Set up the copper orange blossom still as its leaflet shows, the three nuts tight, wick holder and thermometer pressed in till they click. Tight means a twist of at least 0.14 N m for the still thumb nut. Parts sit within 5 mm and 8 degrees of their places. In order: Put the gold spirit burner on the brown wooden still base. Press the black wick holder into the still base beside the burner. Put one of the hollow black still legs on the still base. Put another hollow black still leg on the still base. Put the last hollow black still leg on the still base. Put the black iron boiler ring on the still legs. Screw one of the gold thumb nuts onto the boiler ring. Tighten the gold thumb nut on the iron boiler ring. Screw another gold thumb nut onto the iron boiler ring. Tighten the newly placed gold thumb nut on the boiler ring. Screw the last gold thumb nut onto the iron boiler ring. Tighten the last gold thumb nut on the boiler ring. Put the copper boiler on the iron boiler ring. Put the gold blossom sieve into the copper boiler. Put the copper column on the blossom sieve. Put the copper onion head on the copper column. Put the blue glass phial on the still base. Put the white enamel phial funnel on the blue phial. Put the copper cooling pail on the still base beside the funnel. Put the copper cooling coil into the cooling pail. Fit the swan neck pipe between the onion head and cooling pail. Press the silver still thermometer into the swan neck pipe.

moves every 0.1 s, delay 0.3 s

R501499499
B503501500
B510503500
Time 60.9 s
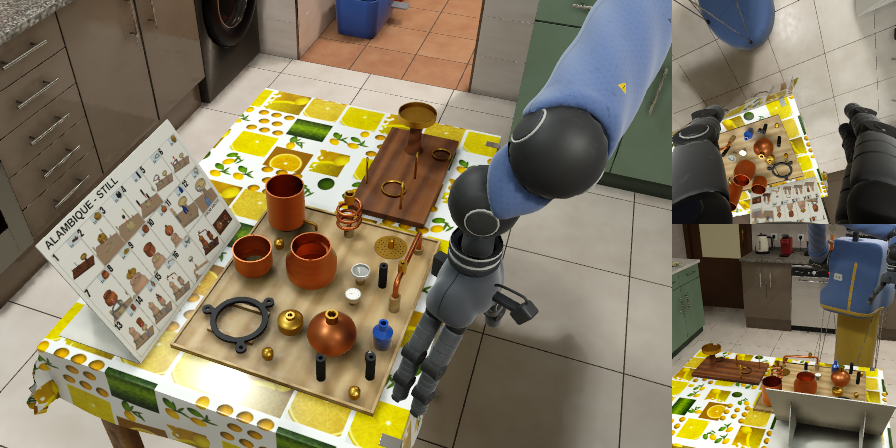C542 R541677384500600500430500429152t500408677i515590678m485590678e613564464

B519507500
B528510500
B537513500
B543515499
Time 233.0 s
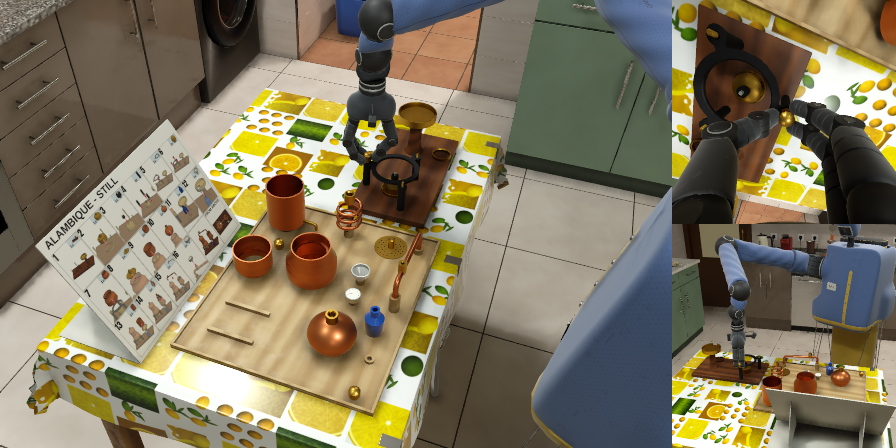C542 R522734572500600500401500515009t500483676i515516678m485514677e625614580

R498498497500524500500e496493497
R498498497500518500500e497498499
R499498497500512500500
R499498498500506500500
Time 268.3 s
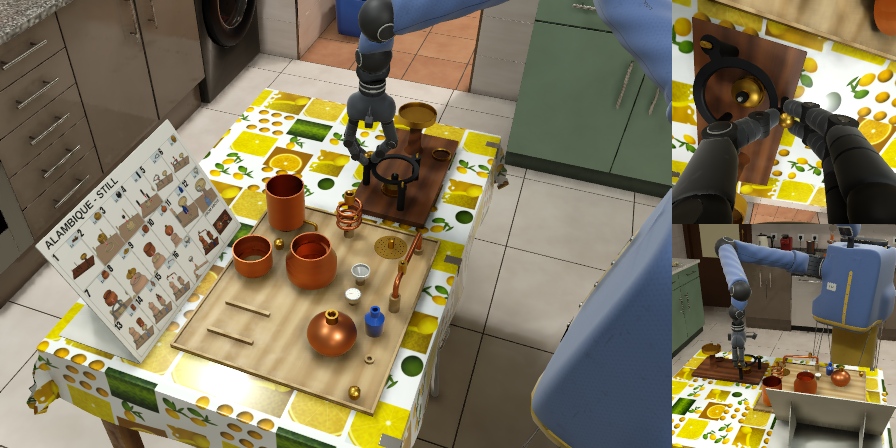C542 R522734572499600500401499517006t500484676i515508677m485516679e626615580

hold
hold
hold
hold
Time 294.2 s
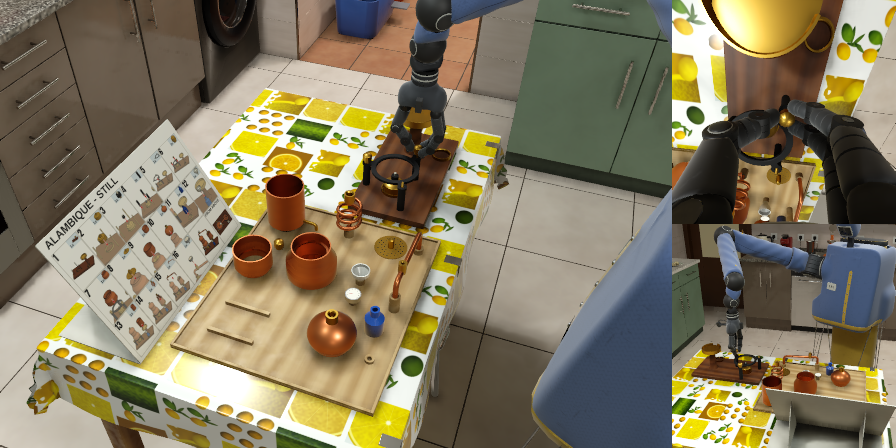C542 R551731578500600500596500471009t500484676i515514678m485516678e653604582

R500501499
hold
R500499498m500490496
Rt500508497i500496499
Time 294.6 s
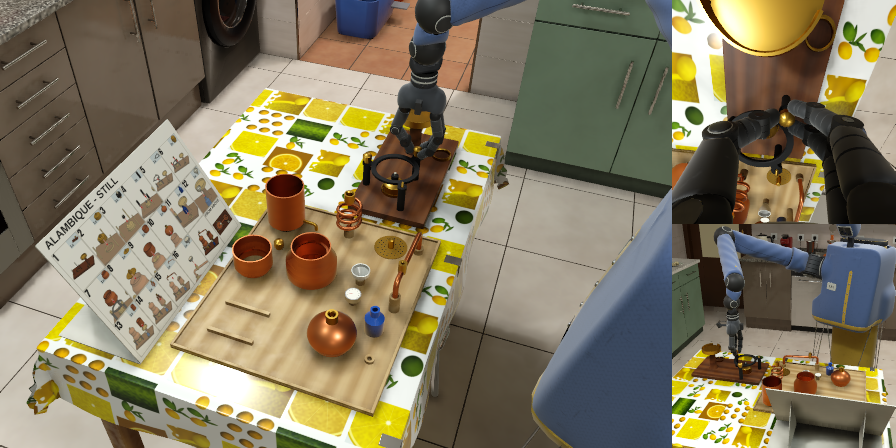C542 R551732578500600500596500471009t500484676i515514678m485516678e652605582

Rm500491496
Rt500509496i500495498m500490496
R500499499500501500500t500511496i500493498m500489496
R500499499500505500500
R500498499500510500500
R500498499500516500500t500509496i500495498m500490496
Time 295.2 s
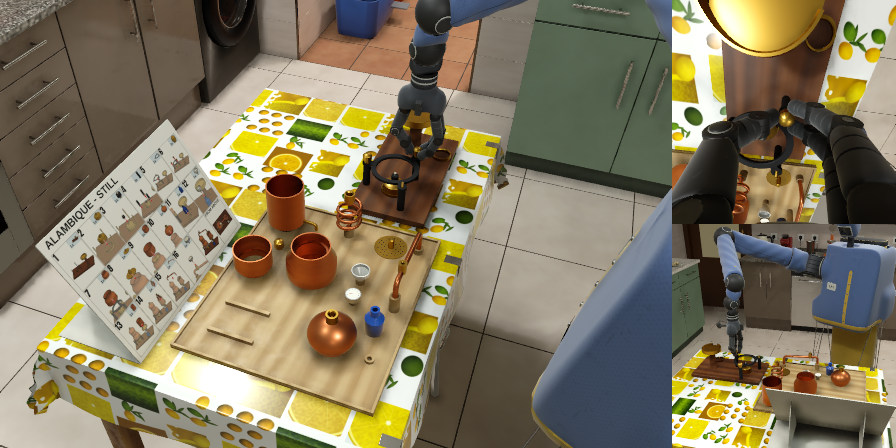C542 R551733578500600500596500471009t500484676i515514678m485516678e652605582

R500499499500522500500t500508497i500496498e500505502
R500499499500528500500t500509496i500495498
R501499498500532500500t500511496i500494498m500489496
R501499498500534500500m500488496
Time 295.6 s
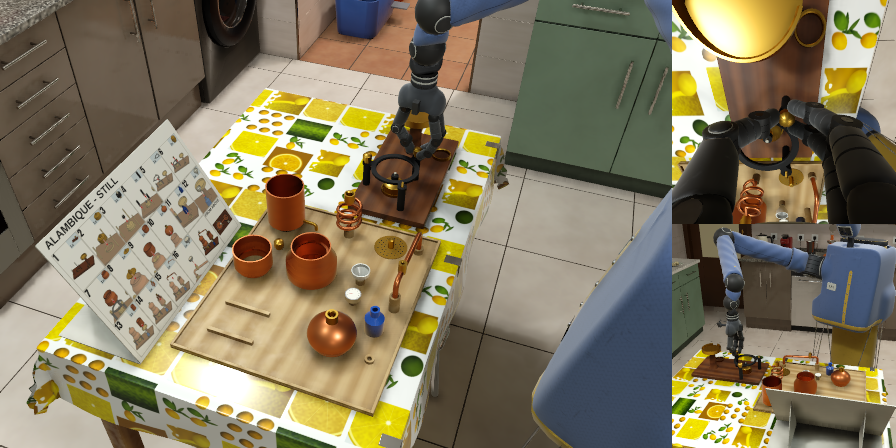C542 R551733578500600500590500457008t500484677i515514678m485516678e652606583

R501499499500534500500e502508503
R501499498500534500500e501507502
R501499498500534500500
R501499498500534500500
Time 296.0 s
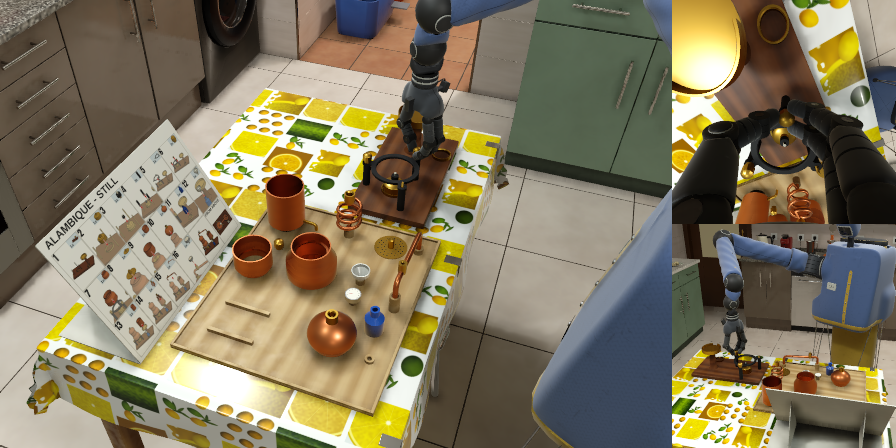C542 R552733578500600500561500421008t500484677i515513678m485516678e654609584

R501498498500534500500
R501499498500534500500e501507502
R501499498500534500500
R501498498500534500500
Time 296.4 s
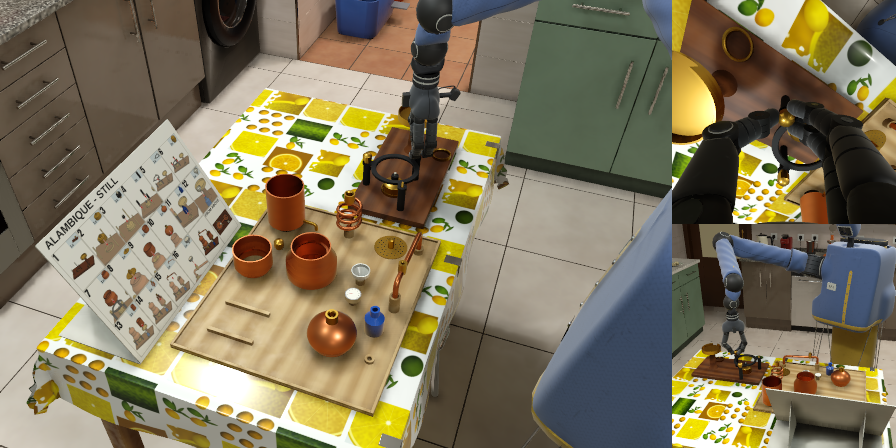C542 R552733578500600500506500400008t500484677i515513678m485515678e655612585

R501499498500534500500
R501499497500534499500e499504501
R501498497500534499500e496491497
R500498497500534500500e498492498
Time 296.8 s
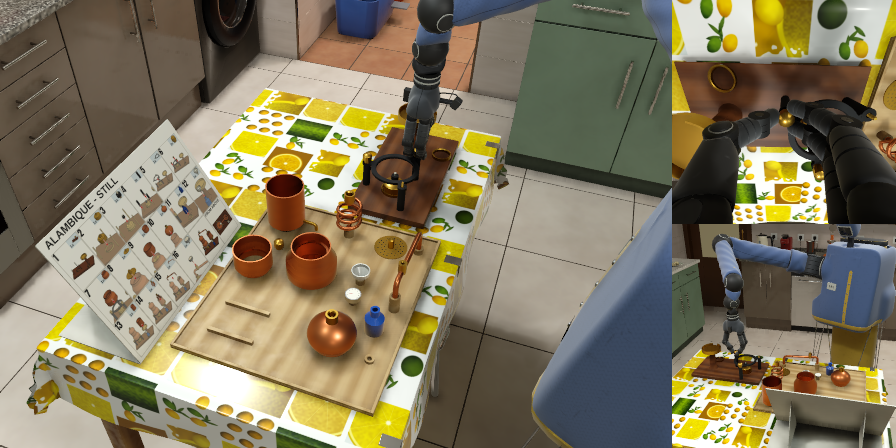C542 R553733578499600500455500411008t500484677i515513678m485516678e656615586

R500499497500534500500e501502501
R501499497500535500500e501507502
R501499497500534500500e501508502
R500499497500534500500e500506502
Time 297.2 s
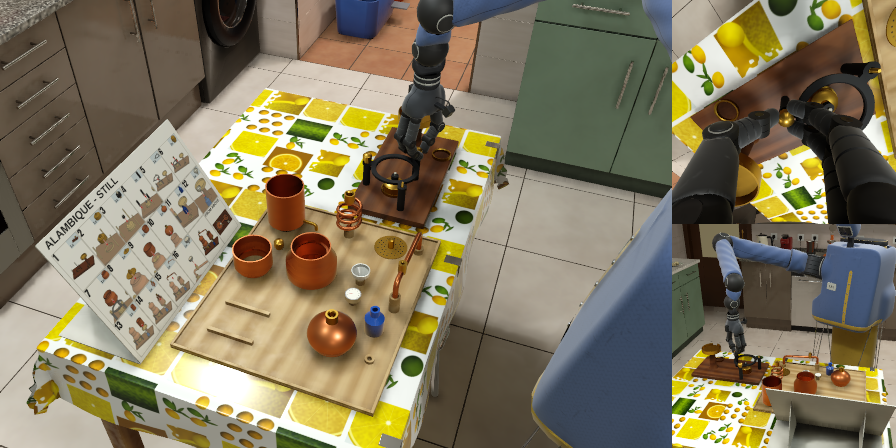C542 R553733577500600500416500446008t500483677i515513678m485515678e656613585

R500498498500534500500e498495498
R500498498500534500500e498494498
R500498497500534500500e499502501
R500499498500534500500e500507502
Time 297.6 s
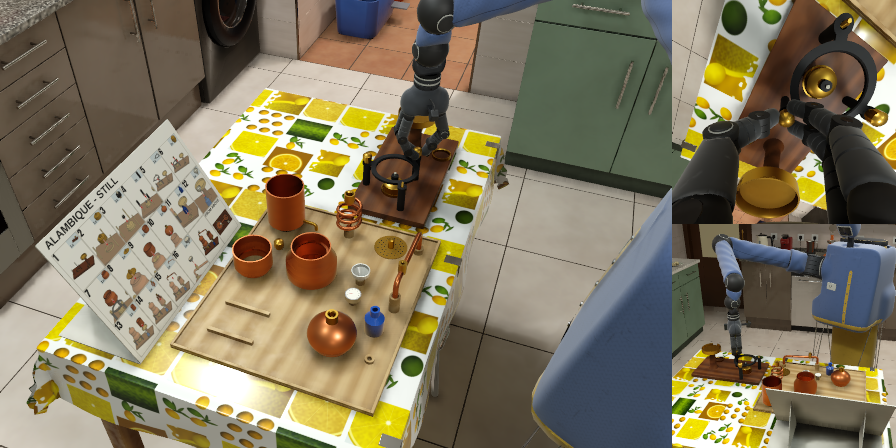C542 R553733577500600500400500496008t500484677i515513678m485516678e656615586

R500499498500533500500e500509502
R499498497500530500500e500508502
R499499498500524500500e499507502
R499499498500518500500e500506502
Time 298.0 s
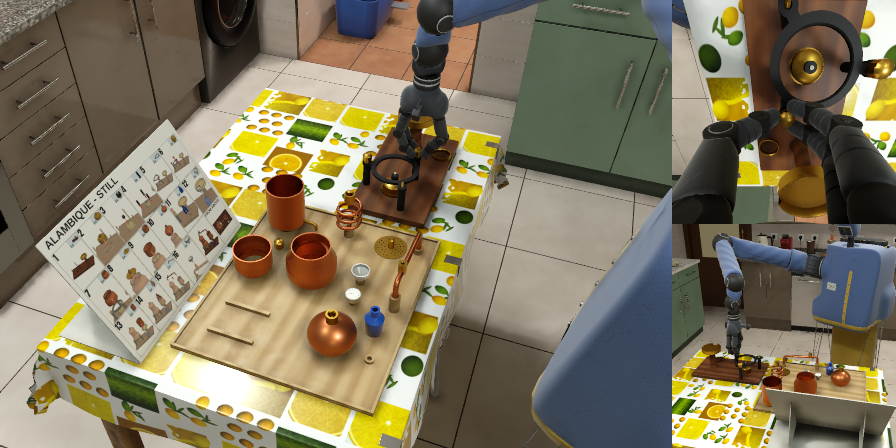C542 R552733577500600500412500547008t500484677i515513678m485516678e655614586

R500498497500513500500
hold
R500499498
R500499498500500500500
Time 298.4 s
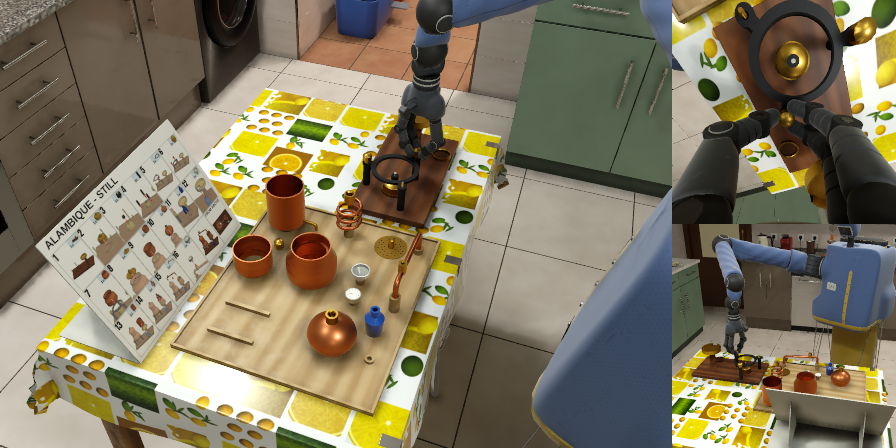C542 R552733576500600500433500574008t500484677i515513678m485516678e656616586

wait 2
Rt500508496i500496498m500491496
Rt500503499i500498500m500497499
Rt500499500i500501500m500501500
Rt500498500i500502500m500502500
Rt500497500i500503500m500503500
Rt500496500i500504500m500504500
Rt500492500i500510500m500508500
Rt500494500i500508500
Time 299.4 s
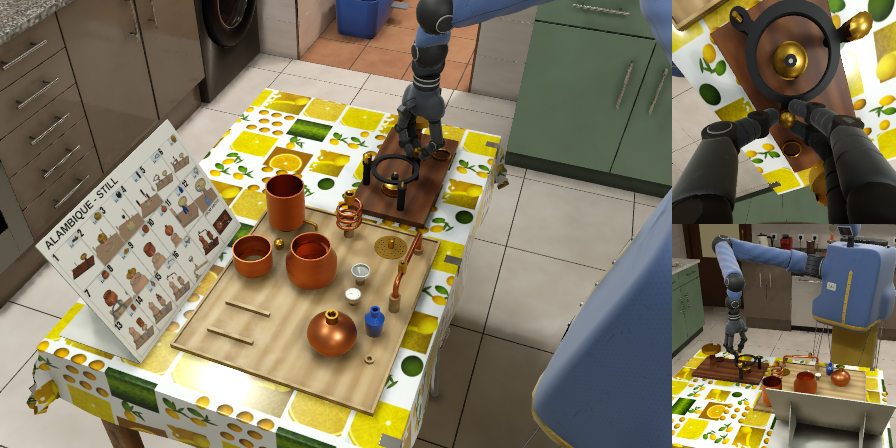C542 R552733576500600500435500576012t500482677i515515678m485519679e656617586

Ri500505500m500502500
Ri500501500
R500498499500499500500
R500498499500494500500
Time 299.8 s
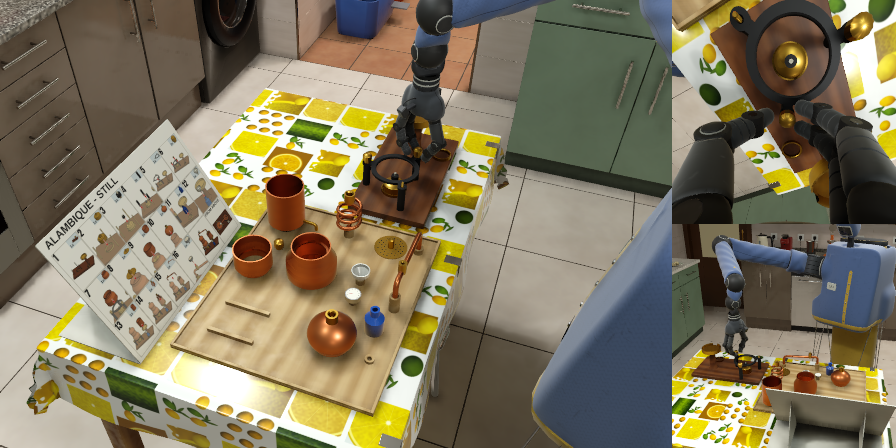C542 R552733576500600500435500576026t500475677i515523678m485525679e656617586

R500498499500487500500
R501498499500480500500
R501499500500474500500e499496499
R501499500500466500500e498493498
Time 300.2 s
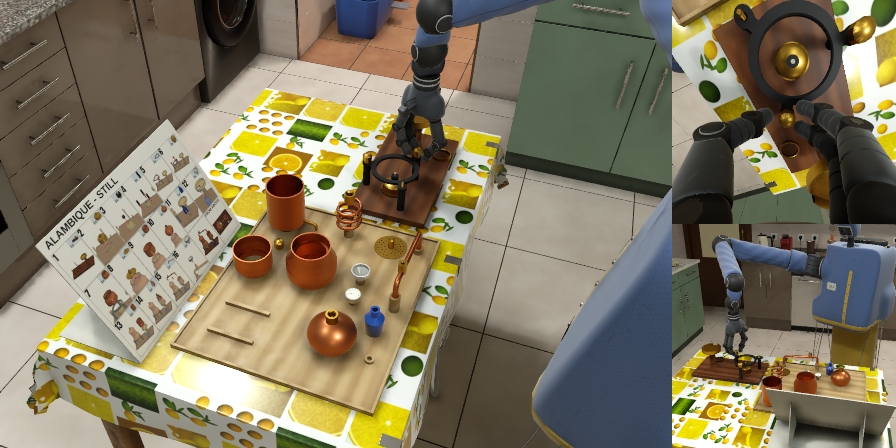C542 R552733576500600500432500574028t500474677i515524678m485525678e656617586

R500498500501460500500e499494498
R500498500501458500500e499495498
R500499500500458500500e499494498
R500498500500457500500e499494498
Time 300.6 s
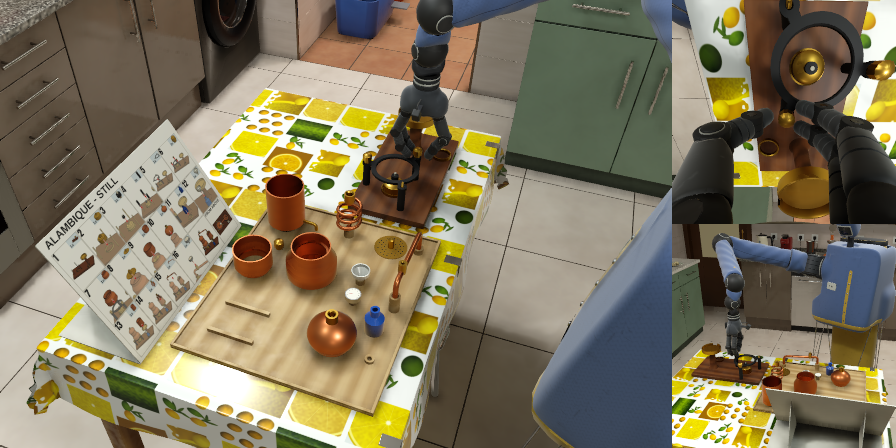C542 R553733577500600500409500540028t500474677i515524678m485525678e655614586

R500498500500457500500e498494498
R499498499500457500500e497494498
R500499499500457500500e497494498
R499499499500457500500e496493498
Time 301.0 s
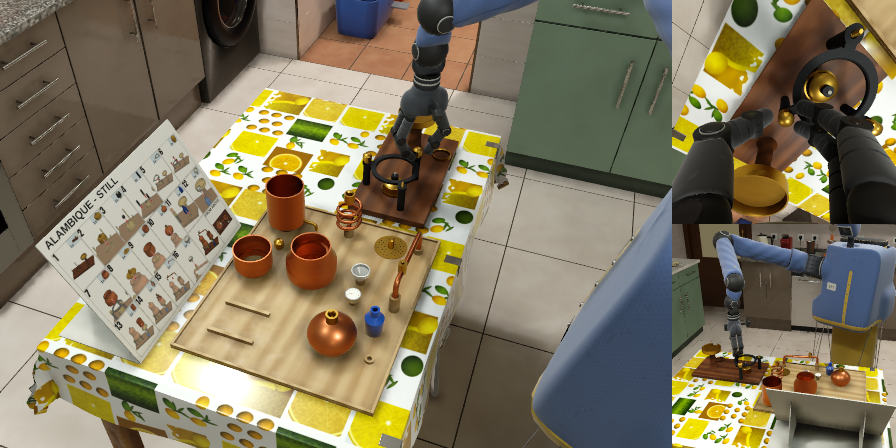C542 R553733577500600500403500477028t500474677i515524678m485525678e655611584

R499499499500458500500e496493497
R499499499500458500500e496493497
R500498499500458500500e497494497
R498497499501457501500e498499499
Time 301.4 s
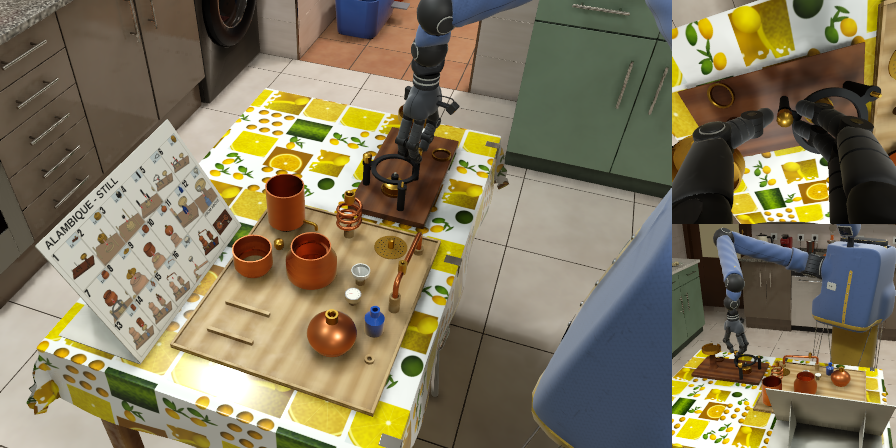C542 R552733577500600500438500422028t500474677i515524678m485525678e653607583

R499499499501457500500e501509503
R500499499500457500500e499506503
R499499499500457500500e497498499
R498498499500458500500e499505502
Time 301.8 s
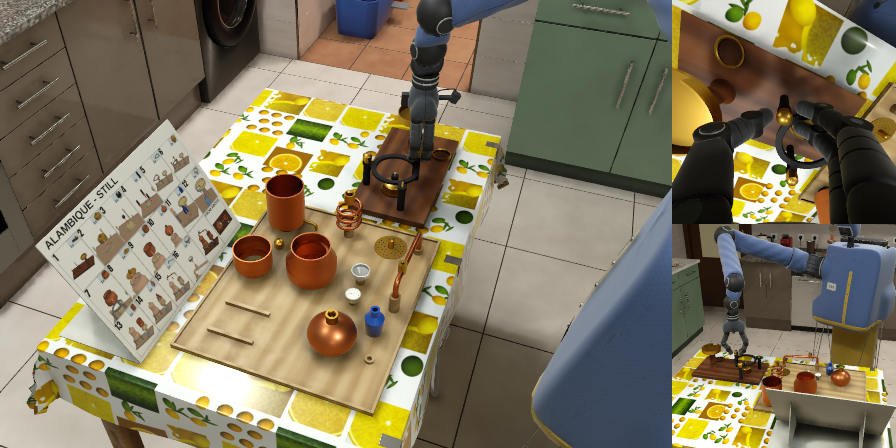C542 R552733578500600500507500400028t500474677i515524678m485525678e652604582

R499499498500457500500e501510503
R500499498500457500500e499502501
R500499498501457500500e498498499
R499497498501457501500e501507503
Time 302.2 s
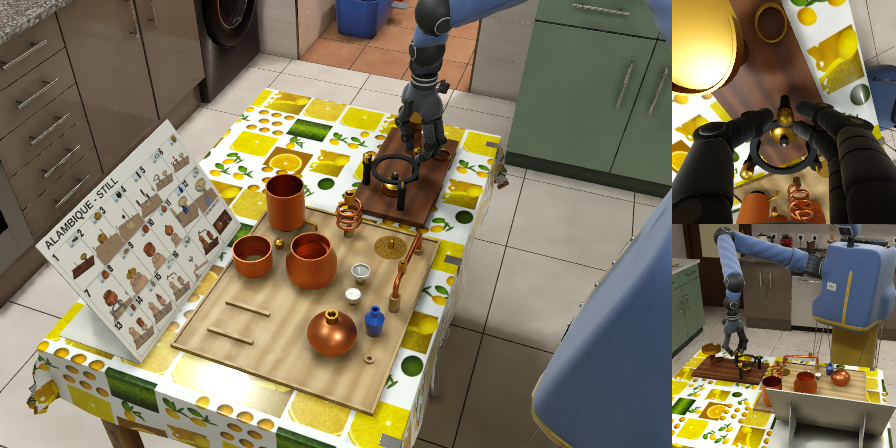C542 R551733578500600499560499420028t500474677i515524678m485525678e652605582

R499498497500458500500e501508503
R500499498500458500500e498499499
R501499498500459500500e497494498
R501498498500463500500e500503502
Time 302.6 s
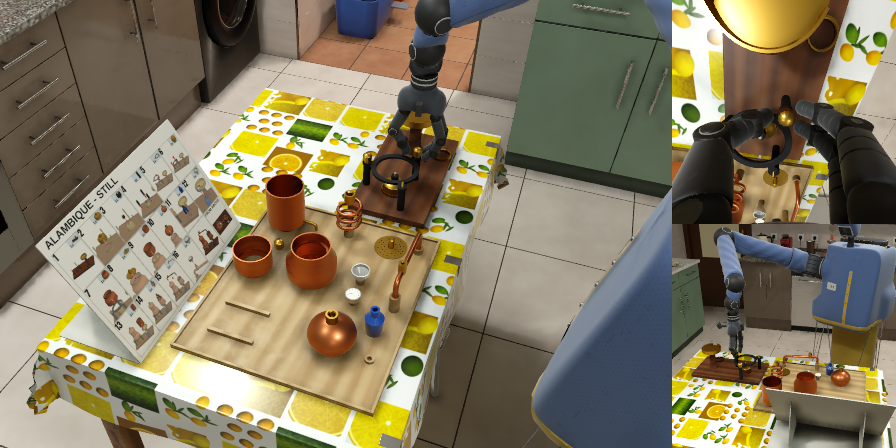C542 R551733577500600500599500483028t500474677i515524678m485525678e652606583

R500498498500470500500e503512505
R500500498500478500500e502510503
R500499499500484500500e500503500
R500498499500492500500
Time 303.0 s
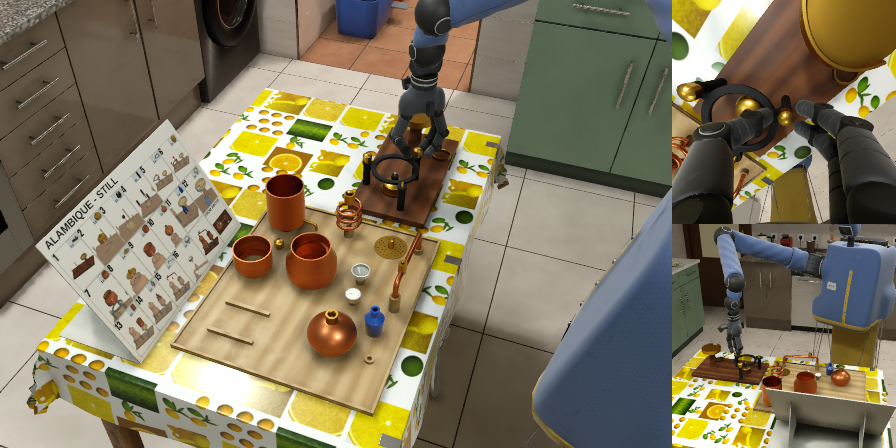C542 R551733577500600500591500541028t500474677i515524678m485525678e652605582

hold
hold
Rt500505500i500495500m500495500
Rt500506500m500494500
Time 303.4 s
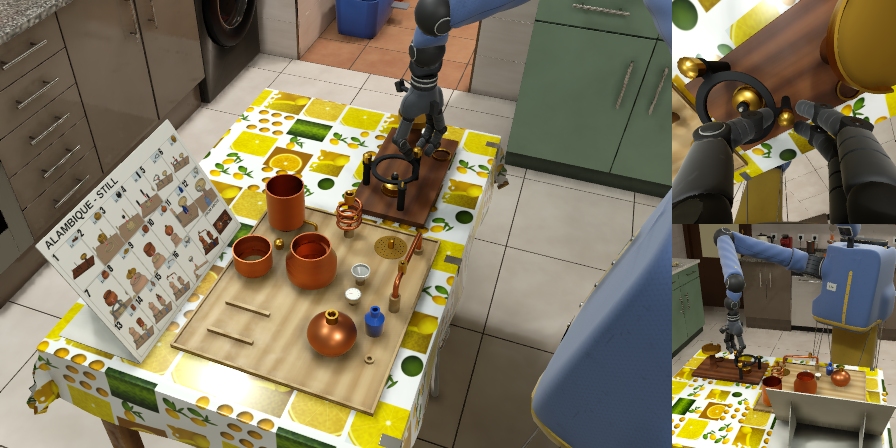C542 R551733577500600500582500558028t500474677i515524678m485525678e652606583

Rt500506500i500494500m500494500
R500498498t500506500i500494500m500494500
Rt500506500i500494500m500494500
Rt500501500i500494500m500494500
Rt500504499i500498499m500497499
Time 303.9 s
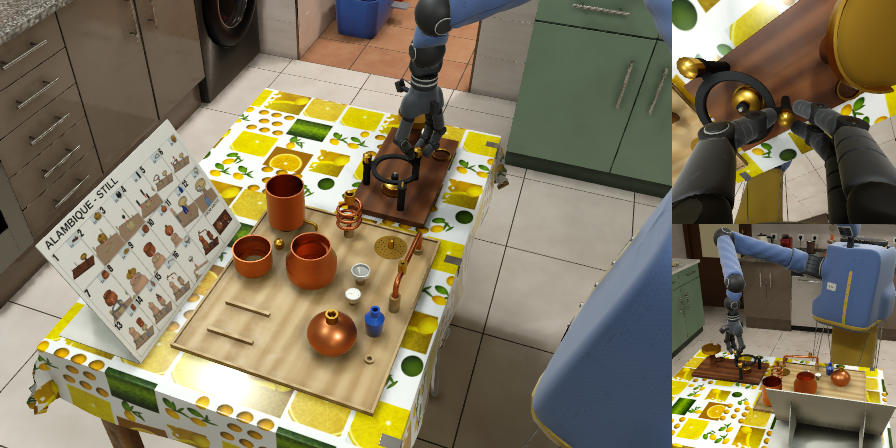C542 R551733577500600500582500558019t500479677i515520678m485520679e652606583

R500499499500505500500t500508496i500495497m500495497
R500499499500511500500t500513494i500492496m500492496
R500498499500516500500t500514494i500491496m500491496
R500498499501522500500t500513495i500492497
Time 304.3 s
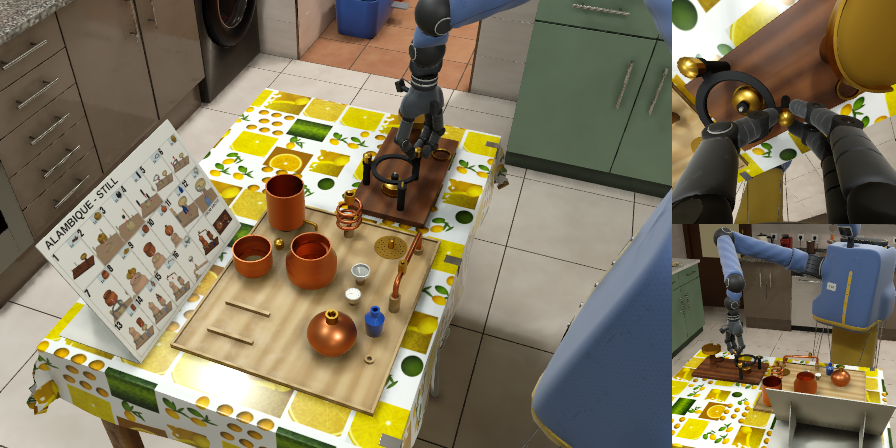C542 R551733577500600500582500558012t500482678i515516679m485516679e652606583

R500498499501528500500t500512495
R500498500500533500500e502507503
R501498500500535500500e502507503
R501498500500535500500e502508503
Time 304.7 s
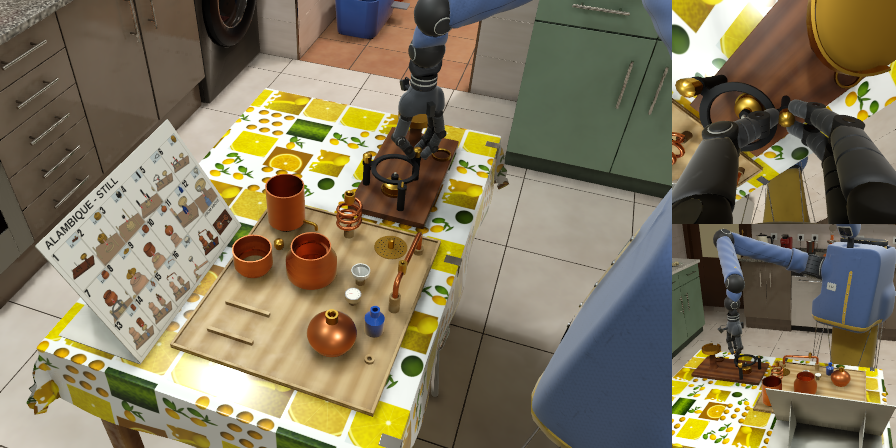C542 R551734577500600500593500536009t500484677i515515678m485515678e652608583

R500498499500535500500e502509503
R501497499500535500500e502509503
R501498499500535500500e502509503
R501498499500536500500e501509503
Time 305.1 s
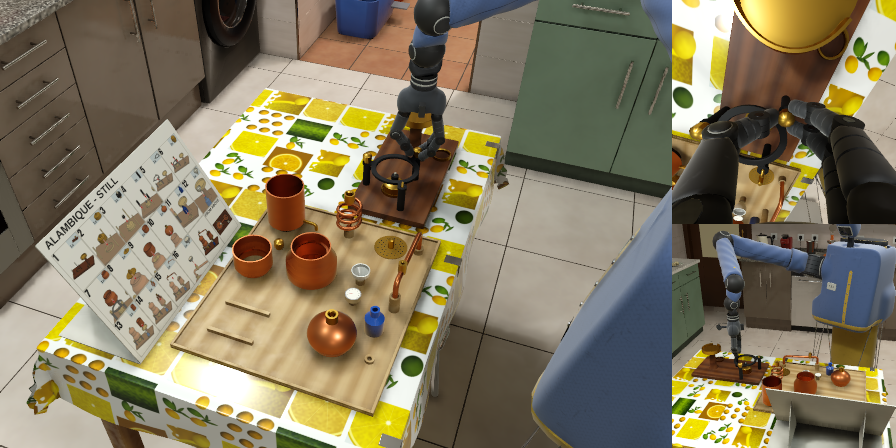C542 R551734578500600500599500485009t500483677i515515678m485515678e653611585

R501498498500535500500e501509502
R501498498500535500500
R501498498500535500500e501507502
R501498498500535499500e498494498
